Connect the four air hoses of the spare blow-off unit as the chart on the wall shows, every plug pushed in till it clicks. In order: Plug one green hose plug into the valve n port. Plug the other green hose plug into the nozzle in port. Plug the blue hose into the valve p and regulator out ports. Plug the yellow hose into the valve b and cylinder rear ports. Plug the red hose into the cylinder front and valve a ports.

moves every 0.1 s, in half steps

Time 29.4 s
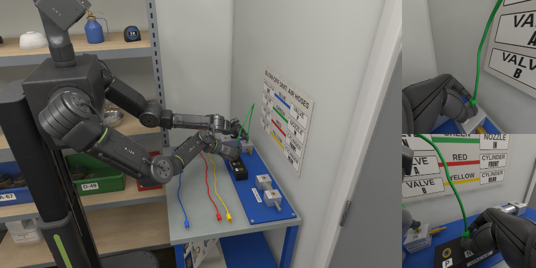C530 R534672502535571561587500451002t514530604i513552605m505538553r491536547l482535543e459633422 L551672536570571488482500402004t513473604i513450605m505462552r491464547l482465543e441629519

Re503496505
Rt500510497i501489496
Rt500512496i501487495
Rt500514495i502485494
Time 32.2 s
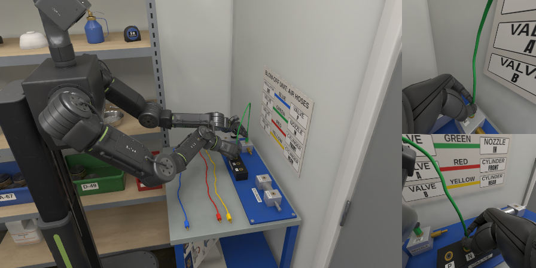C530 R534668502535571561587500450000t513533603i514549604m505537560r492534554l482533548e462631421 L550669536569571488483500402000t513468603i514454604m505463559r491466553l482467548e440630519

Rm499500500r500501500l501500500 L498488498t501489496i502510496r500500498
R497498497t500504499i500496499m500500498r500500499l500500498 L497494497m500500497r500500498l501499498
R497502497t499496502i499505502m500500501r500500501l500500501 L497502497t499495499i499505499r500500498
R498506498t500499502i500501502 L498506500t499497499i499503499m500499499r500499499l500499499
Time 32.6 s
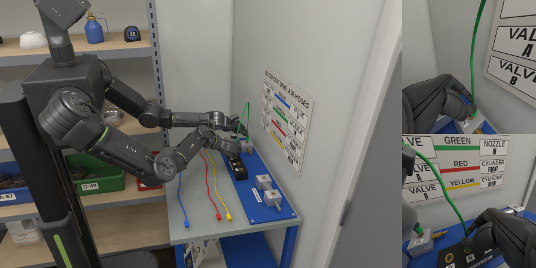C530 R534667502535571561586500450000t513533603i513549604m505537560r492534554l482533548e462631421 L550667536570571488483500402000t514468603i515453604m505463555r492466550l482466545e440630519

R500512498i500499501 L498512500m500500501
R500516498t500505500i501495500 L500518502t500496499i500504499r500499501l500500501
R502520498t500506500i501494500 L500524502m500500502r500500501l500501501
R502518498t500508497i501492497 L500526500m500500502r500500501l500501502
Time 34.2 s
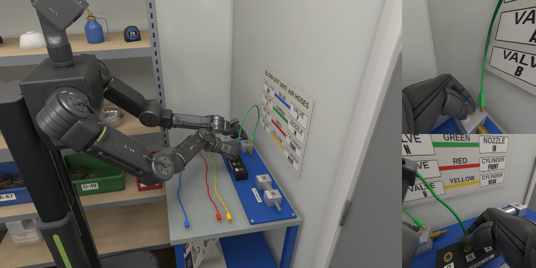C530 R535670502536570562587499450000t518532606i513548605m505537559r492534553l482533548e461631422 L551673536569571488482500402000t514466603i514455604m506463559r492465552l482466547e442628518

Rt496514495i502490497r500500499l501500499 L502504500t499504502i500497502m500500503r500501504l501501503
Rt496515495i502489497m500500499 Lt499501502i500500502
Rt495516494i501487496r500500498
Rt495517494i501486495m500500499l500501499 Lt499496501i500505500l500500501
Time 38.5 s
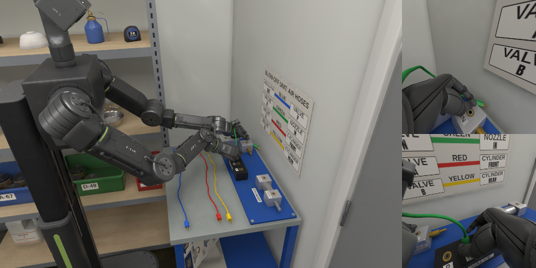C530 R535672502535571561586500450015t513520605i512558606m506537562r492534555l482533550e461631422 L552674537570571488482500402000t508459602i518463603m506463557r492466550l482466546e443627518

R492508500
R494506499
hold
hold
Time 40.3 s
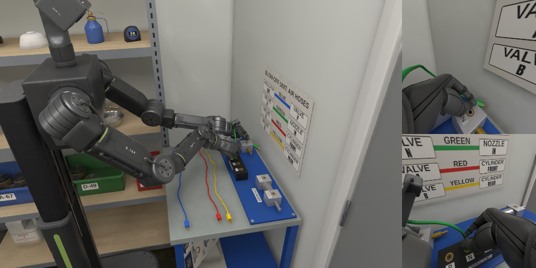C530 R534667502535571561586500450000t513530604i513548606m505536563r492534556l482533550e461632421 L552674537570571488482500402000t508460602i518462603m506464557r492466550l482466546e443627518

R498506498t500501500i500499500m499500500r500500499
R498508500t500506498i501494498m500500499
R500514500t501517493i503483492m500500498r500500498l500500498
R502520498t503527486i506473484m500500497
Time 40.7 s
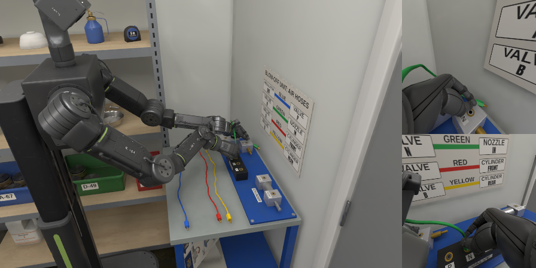C530 R534668502535571561586500450000t514532604i515546605m505537561r492534554l482533549e460632421 L552674537570571488482500402000t508460602i518462603m506464557r492466550l482466546e443627518

R504526499t503529484i506471482r500500497e505494507
R504528499m500500497l501500498
R504532499t502525488i504475486r500500498
R507532497498500502500t501519492i503480490m500500497r500500498l500500498
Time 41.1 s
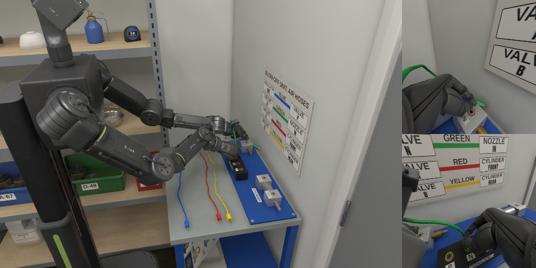C530 R534669502536570562587500450000t514532603i515545605m505537558r492534551l483533546e461631422 L551674537570571488482501402000t508460602i518462603m506464557r492466550l482466546e444627518

R507532495t501514495i502485494r500500498 Li500498501
Rt499508498i500491497r500501499l500501499
R505532497t499506499i500494498m500500501l500501500
Rr500501501l500501501
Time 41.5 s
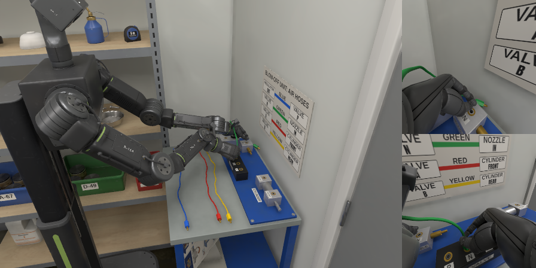C530 R534670502536570562587500450000t519532604i515546605m505537557r492534550l482534545e461631422 L551674537570571488482501402000t508460602i518462603m506464557r492466550l482466546e444626518

Rt496507498i500492497m500500502
R502526500t494508498i500491497l500500501
Rt494509497i501490496
Rt495510497i502489496
Rt495512496i502488495m500500499
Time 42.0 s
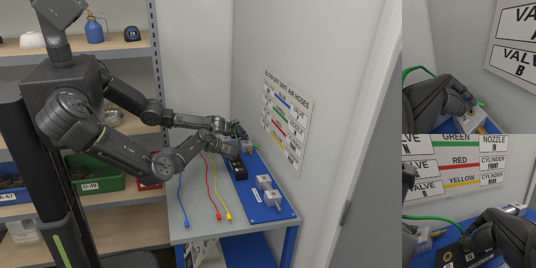C530 R534670502536570562587500450000t520532604i515546605m505537558r492535551l482534547e461631422 L551674537570571488482501402000t508460602i518462603m506464557r492466550l482466546e444626518

Ri502486494
R500522500t494514495i501485494l500500499
R496520499
R494520499t493507498i499491497
R495526497t494506499i501493498m500500501l501500501
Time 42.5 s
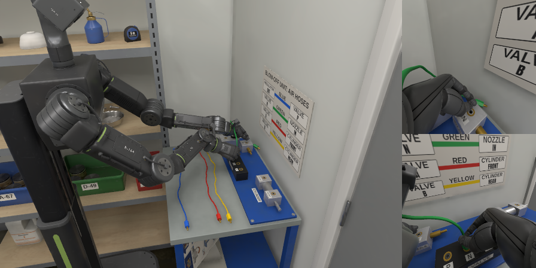C530 R534670502536570562587499450000t520532604i514546605m505537557r492535551l482534546e461631422 L552674537570571488482500402000t508460602i518462603m506464557r492466550l482466546e444626518

R497528497
R494528499
R494528501
R496520501t493506498m500500501r500500501
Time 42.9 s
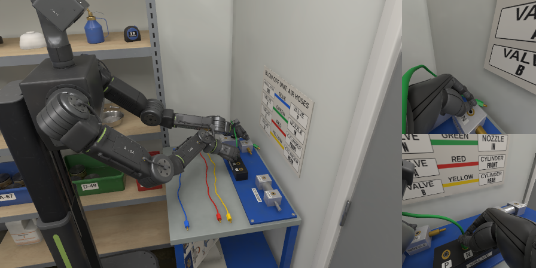C530 R534671501536570562587499450000t521533604i514547606m505537558r492535551l483534547e460632422 L552674537570571488482501402000t508460602i518462603m506464557r492466550l482466546e444626518

R498520502
Li501498501
hold
hold
R500516502t493504499l500500501 L502496500498500498500
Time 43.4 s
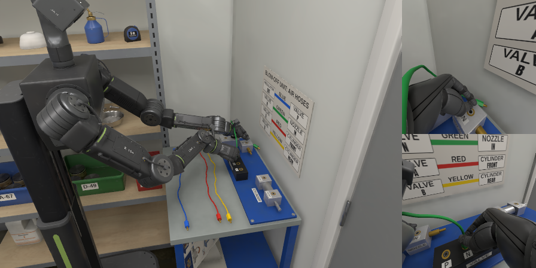C530 R534671501536570562587499450000t521533604i513548606m505536559r492535552l483534547e460632421 L551674537570571488482501402000t508460602i518462604m506464557r492466550l482466546e444627518

R500512502t492499500i500497498m500500501r499500501 L504490501497500493500
R499504504t492492501i499505500m500500502r500499502l500500501 L508482500495500485500
R497496503t492489501i499509500m500500503r500499503l500500501 L512472501495500478500
R496484499t492489501i499509500l500500501 L515462497494500470500
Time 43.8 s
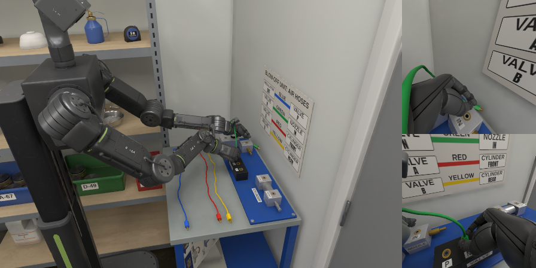C530 R534672502535571561587500450008t514525605i513554606m505537562r492534555l482534548e460632422 L554671537575565486482500402000t508460602i518462604m506464557r492466550l482466546e443628518

R492468492t495493500l500500501 L513452497493500466500i500499500
R484458480t499498500 L510442494494500464500
R476454468l500499501 L507436495494500464500
R465454453t501501500i500499500e499510442 L504434499493500466500
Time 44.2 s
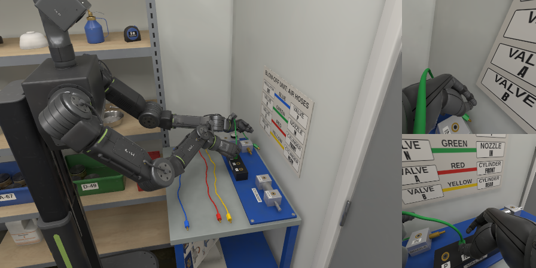C530 R532665499535571561587500450013t512521605i512557605m505537562r492534555l482533549e460633418 L556662537586549485483500402000t508460602i518462603m506464557r492466550l482466546e440630519

R456454443e494514427 L506432501495500466500
R444454432e488516417 L504430501495500468500
R435454426e481518412 L502430500495500468500
R431456423e478516415 L500428500495500468500
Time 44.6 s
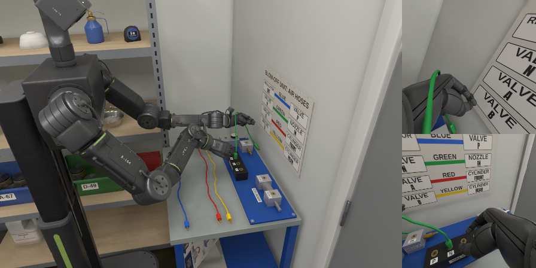C530 R525659490535571561587500450012t512521605i513556605m505537562r492534555l482533550e459636405 L557652537592535484483500402000t508460602i518462603m506464557r492466550l482466546e438631520

R434460428i500501500e479512421 L500430502494500470500
R447468443 L498432502494500472500
R462478461 L495434503494500474500
R478488479 L493434505496500474500t503491496i500510495l500500501
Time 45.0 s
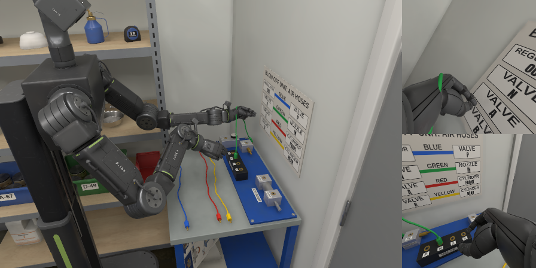C530 R516653479535571561587500450013t512521605i513557605m505537562r492534555l482533550e456637395 L558640537597518483483500401000t508460602i518462603m506464557r492466550l482466546e437632520

R488494489 L493434505495500476500t505480489i503520488m500500499l501500500e496500509
L491436504495500478500t507476486i505524484m500500498r499499498l500499499
L491436502497500479500i505518487m500500498l500499498
L491440502496502481500t508483490i504512491m500500498
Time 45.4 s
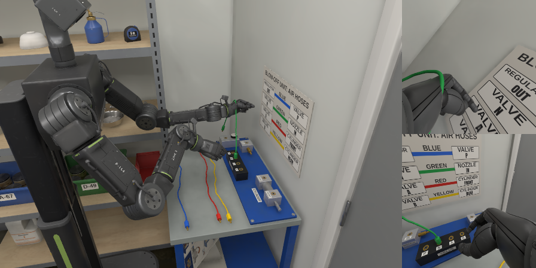C530 R515653479535571561587500450013t512521605i513557605m505537562r492534555l482533550e455637393 L557630538598506483483500401000t508452598i518477595m505462556r491465549l482465545e436633521

L491444502498502481500i503508494m500500498r500499498l500500498
L491454502497502485500t507485492i502508495m500500498
L493466503498500489500t507486493
L494480501497500493500m500501499
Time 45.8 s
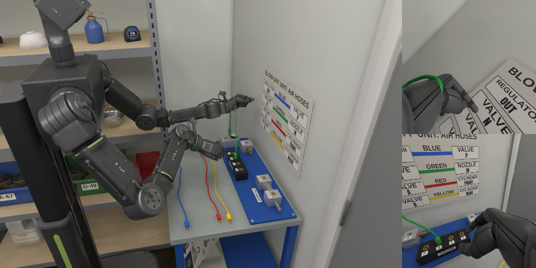C530 R515653479535571561587500450013t512521605i513557605m505537562r492534555l482533550e455637393 L556623538598498483483500402000t509449597i518477596m505460556r491464547l482465543e435633521

L496488501i502509493m500501499
Lm500501499
hold
hold
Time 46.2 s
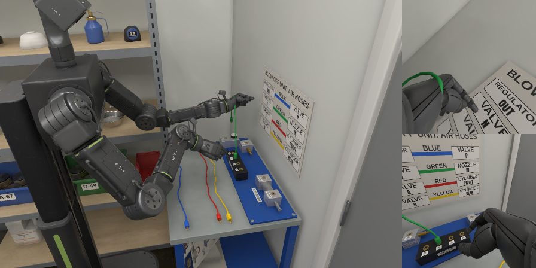C530 R515653479535571561587500450013t512521605i513557605m505537562r492534555l482533550e455637393 L556622538598496483483500401000t509449597i518477596m505459556r491464547l482465543e435633521

Lm500502499l500499500
hold
hold
hold
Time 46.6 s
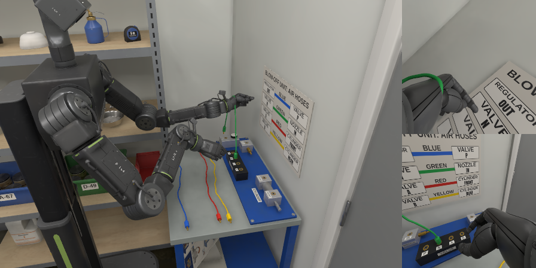C530 R515653479535571561587500450013t512521605i513557605m505537562r492534555l482533550e455637393 L556622538598496483483500401000t509448597i518477596m505459556r491464547l481464543e435633521

hold
hold
hold
hold
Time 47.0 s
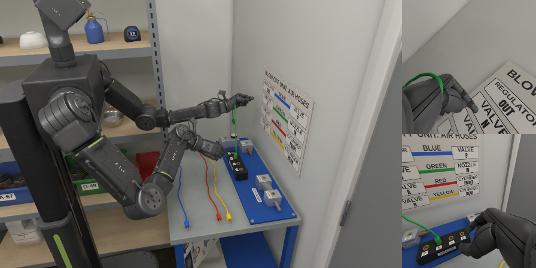C530 R515653479535571561587500450013t512521605i513557605m505537562r492534555l482533550e455637393 L556622538598496483483500401000t509448597i518477596m505459556r491464547l481464543e435633521

hold
hold
Lt506488493
hold
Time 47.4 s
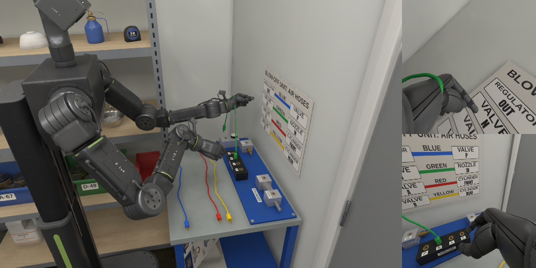C530 R515653479535571561587500450013t512521605i513557605m505537562r492534555l482533550e455637393 L556622538598496483483500401000t509448597i518478595m505459556r491464547l481464543e435633521

hold
hold
hold
Li502507494
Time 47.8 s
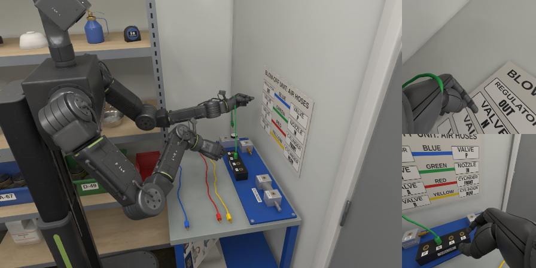C530 R515653479535571561587500450013t512521605i513557605m505537562r492534555l482533550e455637393 L556622538598496483483500401000t509448597i518478595m505459556r491464547l481464543e435633521

hold
hold
hold
Li501505496
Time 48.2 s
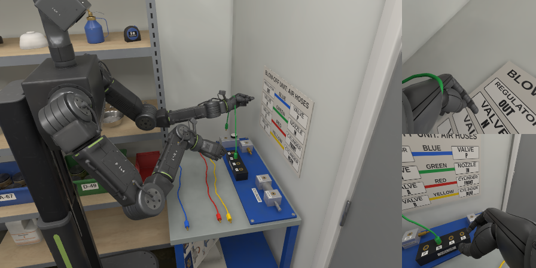C530 R515653479535571561587500450013t512521605i513557605m505537562r492534555l482533550e455637393 L556622538598496483483500401000t510448597i518479594m505459556r491464547l481464543e435633521

hold
hold
hold
hold
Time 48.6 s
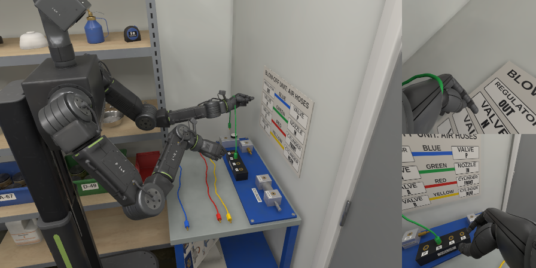C530 R515653479535571561587500450013t512521605i513557605m505537562r492534555l482533550e455637393 L556622538598496483483500401000t510448597i518479594m505459556r491464547l481464543e435633521

hold
hold
hold
hold
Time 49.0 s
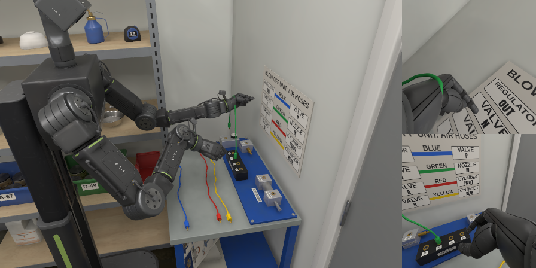C530 R515653479535571561587500450013t512521605i513557605m505537562r492534555l482533550e455637393 L556622538598496483483500401000t510448597i518479594m505459556r491464547l481464543e435633521

hold
hold
hold
hold
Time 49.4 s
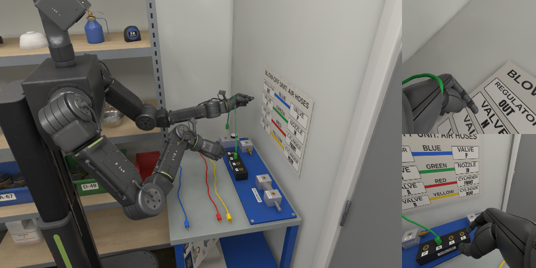C530 R515653479535571561587500450013t512521605i513557605m505537562r492534555l482533550e455637393 L556622538598496483483500401000t510448597i518479594m505459556r491464547l481464543e435633521

hold
hold
hold
hold
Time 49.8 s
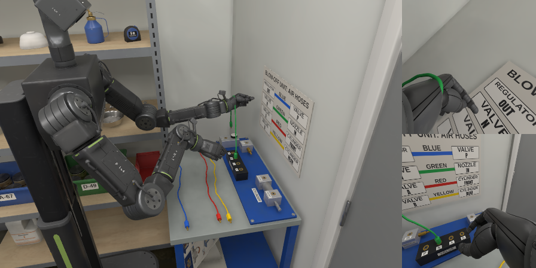C530 R515653479535571561587500450013t512521605i513557605m505537562r492534555l482533550e455637393 L556622538598496483483500401000t510448597i518479594m505459556r491464547l481464543e435633521

hold
hold
hold
hold
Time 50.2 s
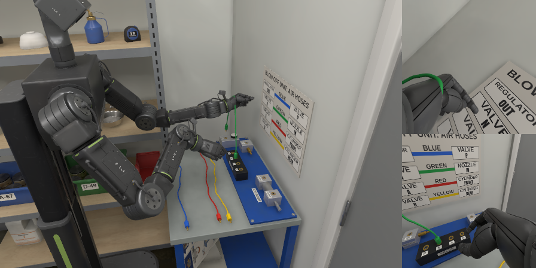C530 R515653479535571561587500450013t512521605i513557605m505537562r492534555l482533550e455637393 L556622538598496483483500401000t510448597i518479594m505459556r491464547l481464543e435633521

hold
hold
hold
hold
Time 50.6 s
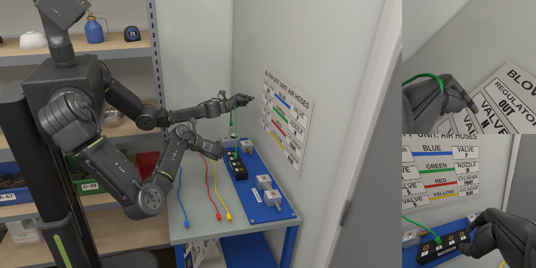C530 R515653479535571561587500450013t512521605i513557605m505537562r492534555l482533550e455637393 L556622538598496483483500401000t510448597i518479594m505459556r491464547l481464543e435633521

hold
hold
hold
hold
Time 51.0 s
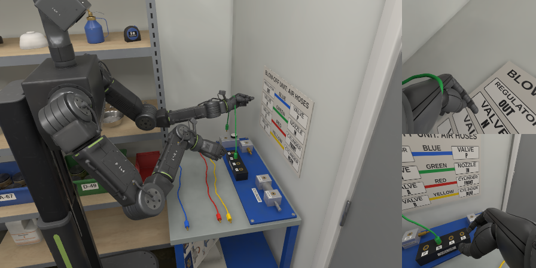C530 R515653479535571561587500450013t512521605i513557605m505537562r492534555l482533550e455637393 L556622538598496483483500401000t510448597i518479594m505459556r491464547l481464543e435633521

hold
R496498499499498496500 L486500497
R493496496496498489500 L472500496
R487494493495496478500e481510492 L448504492
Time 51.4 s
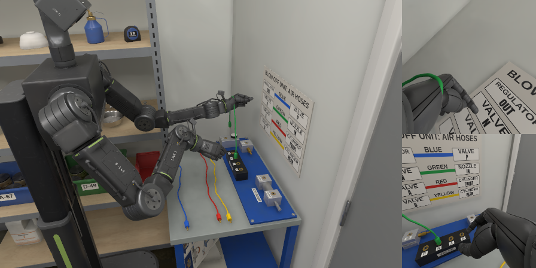C530 R515653478537570561587497451013t512521605i513557605m505537562r492534555l482533550e455638393 L554622538598496483483500401000t510448597i518479594m505459556r491464547l481464543e434634521

R484492490491496469500e467518491 L428506490
R481492485488494462500e456524488 L410510488
R479492483485494458500e450526487 L400512488
R478490479483494457500e446526484 L398520489
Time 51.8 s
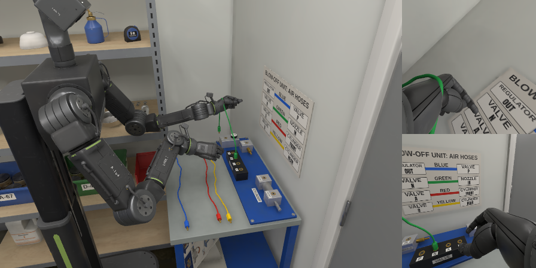C530 R513651476548566558586477454013t512521605i513557605m505537562r492534555l482533550e449641391 L541624536598497483483500401000t510448597i518479594m505459556r491464547l481464543e423641523

R477490474479494456500e447522480 L399528492502500502500
R476490468474494461500 L400534496
R476488460471496467500 L402538498501500504500e405524513
R478488452464496476500e478498460 L403540501e405520513
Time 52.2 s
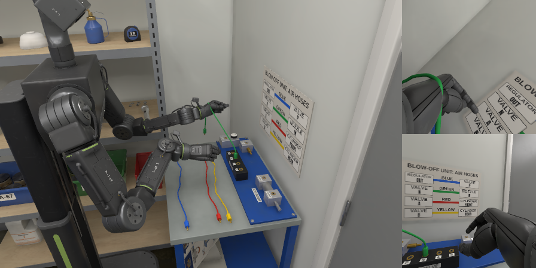C530 R510650471560562550580454462013t512521605i513557605m505537562r492534555l482533550e442643386 L525630535599499483483500401000t510448597i518479594m505459556r491464547l481464543e408647524

R480488444461498483500e474500461 L408542500501502504500e408518500
R481490438457498490500e468500462 L416544498501502506500m500502499e415516485
R482492432454500494500e466500462 L425546495502502511500e425512479
R485498429452500495500e460500460 L435548496501500513500e436506485
